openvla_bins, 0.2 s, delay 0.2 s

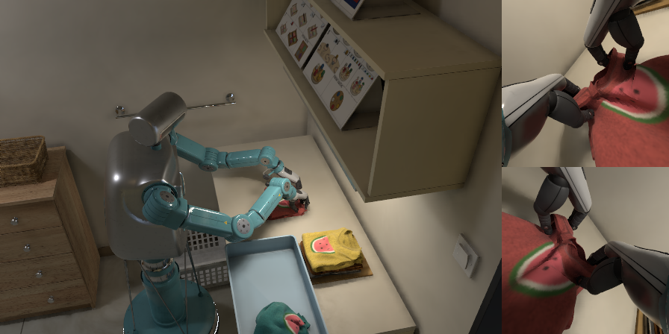R 206 187 2011, 4 80 60, 85 -35 40, 3, tips 16 41 122, 21 58 124, 4 60 124. L 184 119 2101, 5 81 59, -100 0 9, 4, tips 16 -40 122, 20 -58 124, 4 -60 124. Base. Camera 1378, -3 -80 -60

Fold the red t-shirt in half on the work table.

127 119 120 129 131 124 0 128 128 128 128 128 128 128 128 128 123 119 121 130 133 127 0 128 128 128 128 128 128 128 128 128 128 128 128
